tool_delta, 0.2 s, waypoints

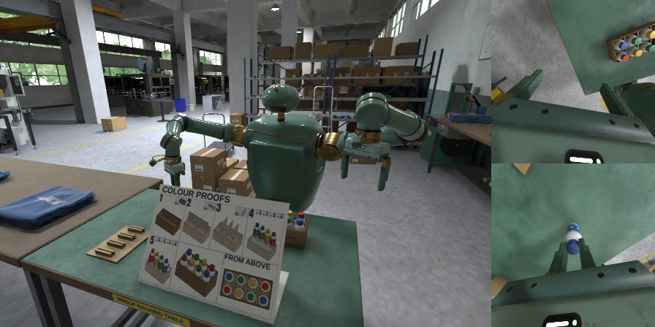R -313 453 1045, 0 100 0, -63 0 78, 22. L 346 292 719, 0 100 0, -57 0 82, 110. Base. Camera 1432, 0 31 95, 100 1 0

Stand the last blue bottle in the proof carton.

R491479440500500500495 L499499500500500499501 B500500500
